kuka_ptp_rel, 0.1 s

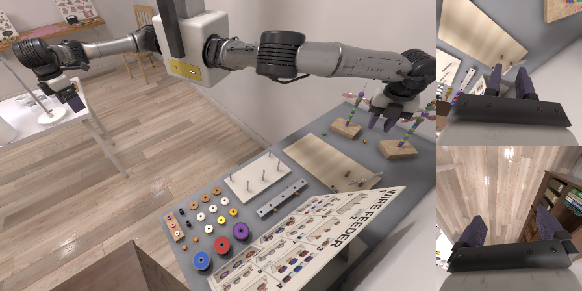R joints 95 21 -72 84 -88 110 -116, 559 -81 1087, 0 0 -100, 0 100 0, 94. L joints 122 47 81 84 66 78 59, 51 794 1006, -1 0 -100, -15 99 0, 28. Torso joints 329. Base. Camera 693 727 1450, -50 -48 -72, -61 79 -10

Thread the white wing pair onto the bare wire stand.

L: PTP_REL {A1 -0.39, A2 0.00, A3 1.81, A4 -0.78, A5 -0.10, A6 -1.23, A7 -2.66}
